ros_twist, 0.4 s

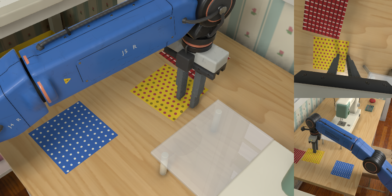R 70 -1000 13, 0 0 -100, -100 -8 0, 29. Camera -257 -545 615, 48 -47 -74, -68 -73 2

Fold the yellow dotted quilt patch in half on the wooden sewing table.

twist: {linear: {x: 0.001, y: 0.000, z: 0.000}, angular: {x: -0.01, y: 0.01, z: 0.00}}
gripper: {position: 0.021}
